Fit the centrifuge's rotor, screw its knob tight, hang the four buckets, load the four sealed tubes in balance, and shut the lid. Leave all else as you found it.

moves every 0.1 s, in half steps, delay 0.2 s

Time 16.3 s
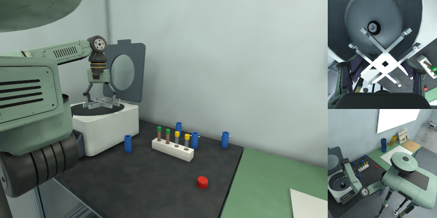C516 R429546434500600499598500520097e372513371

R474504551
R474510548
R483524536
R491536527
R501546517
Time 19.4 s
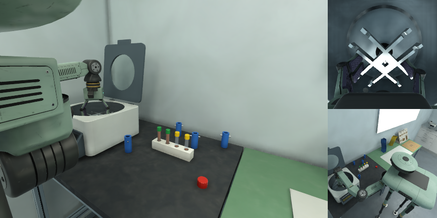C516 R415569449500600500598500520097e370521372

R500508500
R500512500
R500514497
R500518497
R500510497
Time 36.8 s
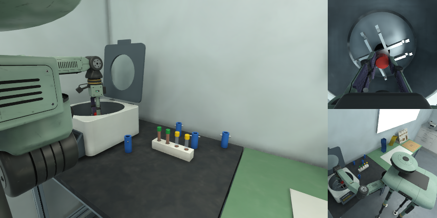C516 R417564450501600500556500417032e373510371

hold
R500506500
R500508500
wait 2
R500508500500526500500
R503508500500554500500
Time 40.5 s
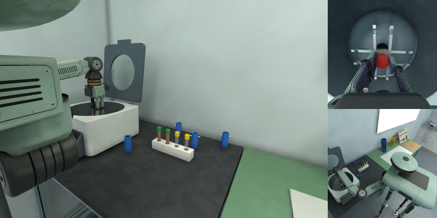C516 R417565450500600501421499561032e371522374

R502506499499540498500e500500500
R500506500497540500500e503484498
R500508500497540500500
R502508499499540498500
R502508499499540498500
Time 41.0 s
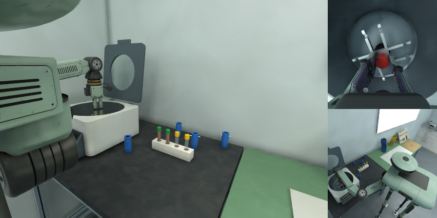C516 R417565450500600501444499583032e371521373

R502508499499540498500
R501508502498540501500
R501508502498540501500
R501508502499540498500
R503506500499540498500
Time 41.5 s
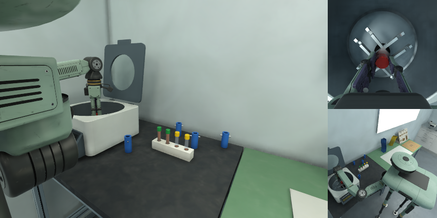C516 R417565450500600501480499598032e371522374

R503506500499542498500
R503508500498542501500
R501506502498540501500e502494499
R501506502499540498500e502476493
R501506502499540498500
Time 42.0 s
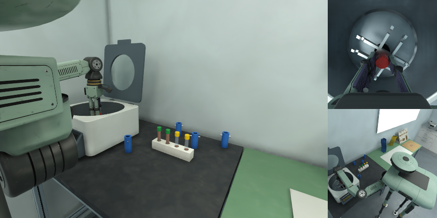C516 R417565450500600501515500599032e371523374

R501504502500538500500
R501504502500524500500
hold
R501504502500502500500
hold
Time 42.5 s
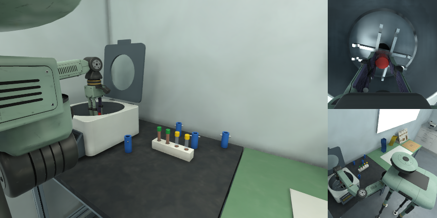C516 R417565450500600500535499594032e371521373

R501504502500504500500
R501504502500516500500
R503504500500530500500
R503504500500538500500
R501504502498540501500
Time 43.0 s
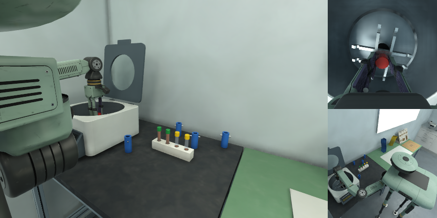C516 R417565450500600501548499588032e371522374

R503504500498540501500
R503504500500540500500
R500504500500540500500
R500506500500540500500
R500506500500540500500e501482494
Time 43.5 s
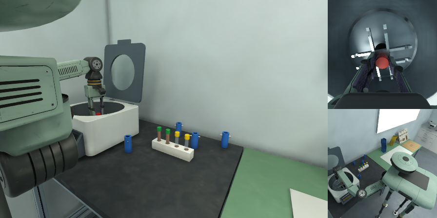C516 R417565450500600500573500568032e371523374

R502508499500540500500
R502508499500540500500
R503508500498540501500
R503508500498540501500
R503508500500540500500
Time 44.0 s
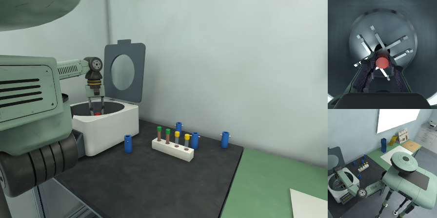C516 R417565450500600500592500539032e371521374

R503506500500540500500
R503506500500540500500
R503506500500540500500
R503506500500540500500
R503506500500540500500
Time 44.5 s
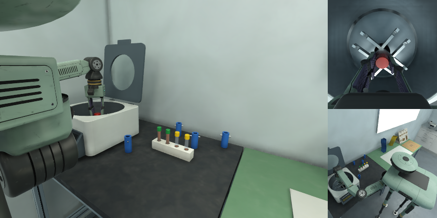C516 R417565450500600500600500504032e371523374

R503506500500540500500
R503506500500540500500
R503506500500538500500
R503504500500524500500
hold
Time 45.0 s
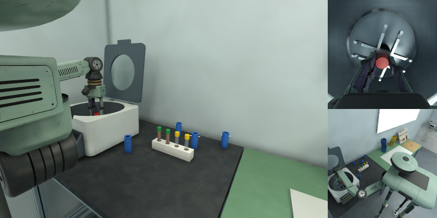C516 R417565450500600500595500468032e371525375

hold
R501502502
R501500502500500500518
R501498502
hold
hold
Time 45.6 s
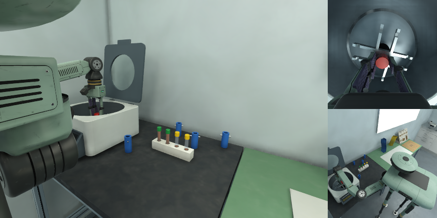C516 R417565450500600500594500466040e371525375

hold
hold
R500500500500494500500
R502500499500456500500
R502500499500416500500e501480494
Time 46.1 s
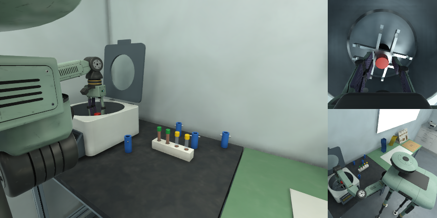C516 R417565450500600500595500468050e371525375

R500500500500396500500
R500500500500390500500
R500502500500388500500
R500500500500388500500
R500500500500388500500
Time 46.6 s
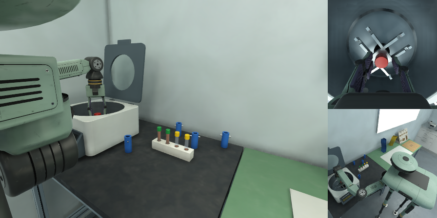C516 R417565450500600500585500552050e372520374

R500500500499390498500
R500500500500388500500
R498500501500388500500
R500500500502390499500
R500498500502390499500
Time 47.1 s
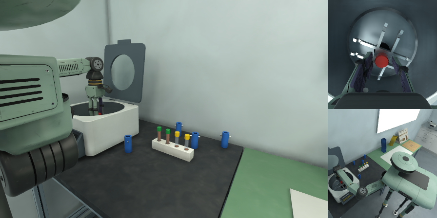C516 R417565450500600500502500600050e373514372

R500498500500390500500e503484495
R500500500500390500500e502496499
R500502500500390500500
R499500498500388500500e498504501
R499498498500388500500
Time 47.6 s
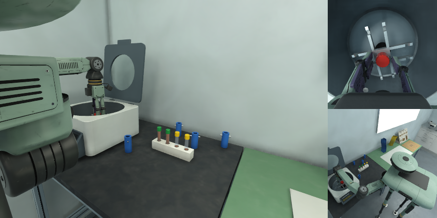C516 R417565450500600500412500548050e374511371

R500502500500388500500e502494499
R500500500500390500500e500504500
R500500500500390500500
R500500500500388500500e500500500
R501498502500390500500e498508504
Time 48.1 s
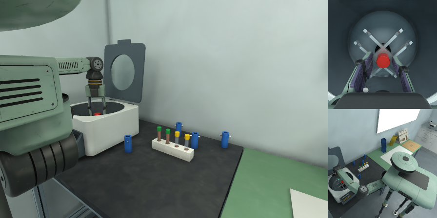C516 R417565450500600500412500452050e374511371

R501500502500388500500
R498502501500388500500e502494499
R499500498500390500500e497504500
R499500498500388500500
R500500500500388500500
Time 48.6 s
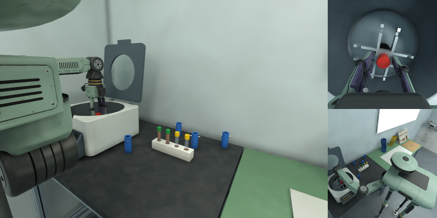C516 R417565450500600500482500402050e374511371

R500500500500396500500
R499500498500422500500
R500500500502452499500
R500500500500478500500
hold
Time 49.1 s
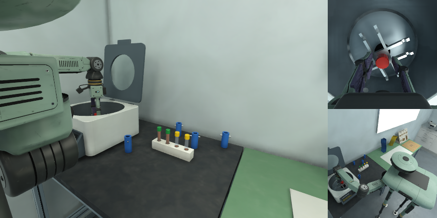C516 R417565450500600500559500419050e375506370

hold
R500500500502500499460
R500500500502500499460
R501502502500500500460
R501502502500500500460
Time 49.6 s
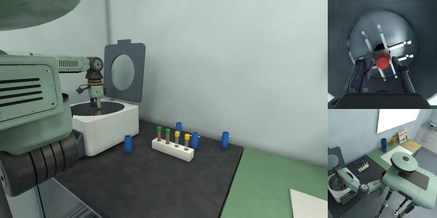C516 R417565450500600501560500420046e375506370

R500502500500500500461
hold
R500500500
hold
hold
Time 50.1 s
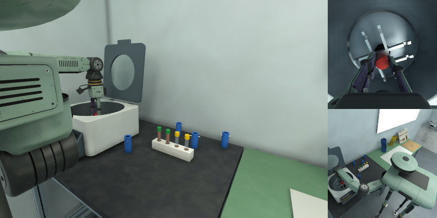C516 R417566450500600500560500420033e375506370

hold
R500500500500516500500e497512502
R500500500500532500500
R500500500500540500500
R500500500500538500500
R500500500500538500500
R500500500500538500500
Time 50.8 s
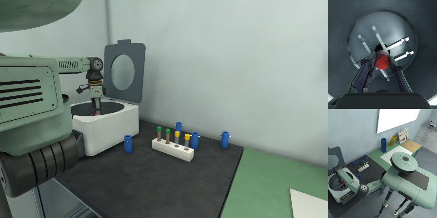C516 R417566450500600500542500409033e374509371

R500498500500538500500
R500498500500540500500
R500498500500540500500
R500498500500538500500
R500500500500538500500
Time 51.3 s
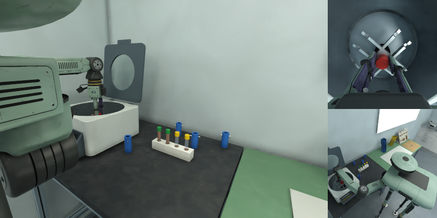C516 R417566450500600500504500400033e373511371

R501500502500538500500
R501500502500540500500
R500500503500540500500
R500500503500538500500
R500500503500538500500
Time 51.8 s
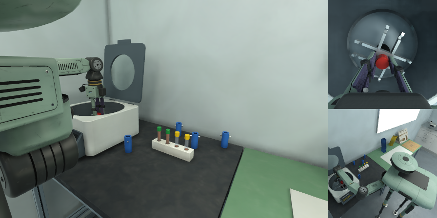C516 R417566450500600500470500405033e373513372

R500500500501538502500
R500500500501538502500
R501500502500538500500
R501500502500536500500
R501500502500524500500
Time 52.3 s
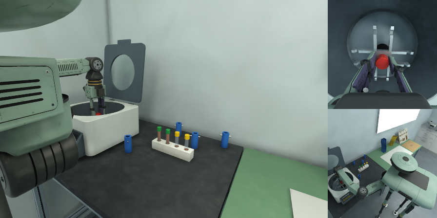C516 R417566450500600500442500419032e372515372

hold
hold
R501500502500514500500
R501500502500530500500
R501500502500538500500
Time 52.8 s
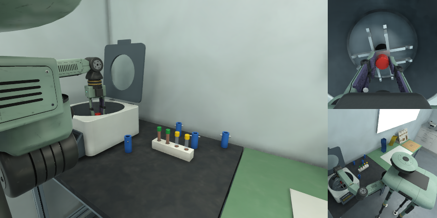C516 R417566449500600500430500428032e372516372

R501500502500540500500
R501500502500538500500
R501500502500538500500
R502500503500538500500
R502500503500538500500
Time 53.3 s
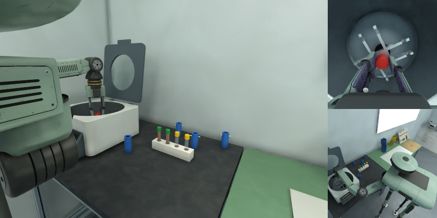C516 R417566449500600500409500459032e372518373

R502500503502540499500
R502500503502540499500
R502500503502540499500
R504500505502538499500
R504500505502538499500
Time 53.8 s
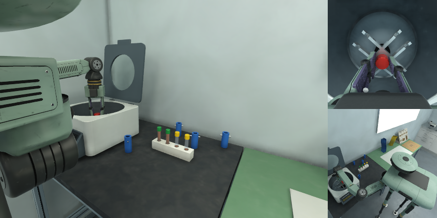C516 R417566449500600500400500493032e371520373

R504500505502538499500
R504498505502540499500
R505498503502538499500
R504498502502538499500
R504498502502540499500
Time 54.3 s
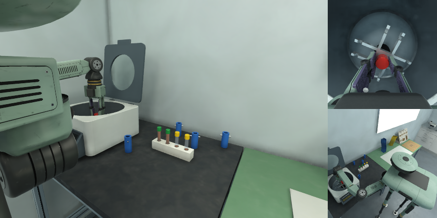C516 R417566449500600499404500527032e371521374

R504498502502540499500
R504498502502536499500
R504498502502524499500e500496500
hold
hold
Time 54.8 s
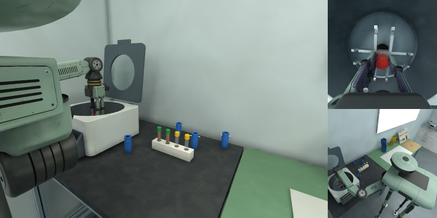C516 R416566449500600500416500555032e371522374

hold
R504498502502516499500
R504498502502530499500
R505498503502538499500
R507498502502538499500
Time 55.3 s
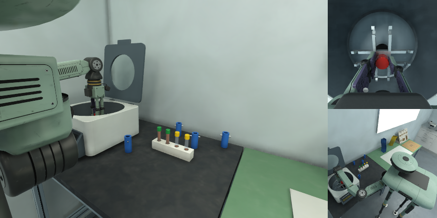C516 R416566449500600500423500564032e371522374

R507498502502538499500
R507498502502538499500e502492499
R507498502500540497500e503478495
R507498502500540497500
R507498502502540499500
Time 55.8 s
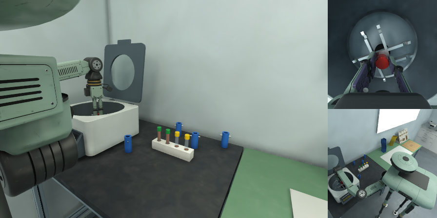C516 R416566450499600500446500584032e371521373

R508498501500538500500
R507498499500538497500
R506498501500540497500
R506498501500540497500
R506498501500540500500
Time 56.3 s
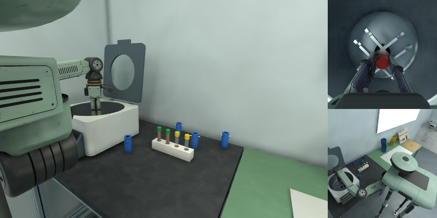C516 R416566450500600500479500598032e371522374

R506498501500538500500
R506498501499538498500
R507498499500540497500e502490499
R507498499500540497500e502476493
R507498499499538498500
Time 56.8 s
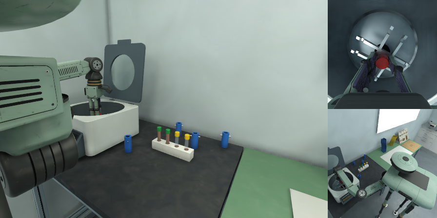C516 R416566450499600500514500599032e371522374

R506498498500536500500
R506498498500524500500
hold
hold
R506496498499516498500
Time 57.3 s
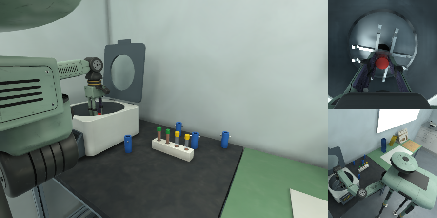C516 R416566450499600500541500591032e371520373

R506496498499530498500
R504498499499538498500
R504498499499538498500
R504498499499538498500
R506498498499538498500
